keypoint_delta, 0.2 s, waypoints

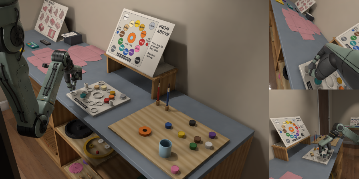R -331 757 1304, 1 100 4, 21 -4 98, 13, tips 20 33 148, 21 77 150, 8 54 75, -14 52 67. Base. Camera 831, 1 51 86, 100 -2 0

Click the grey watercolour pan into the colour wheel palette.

R500501501503499513497500487t502518495i503483495m500500500r500500500 B500500500
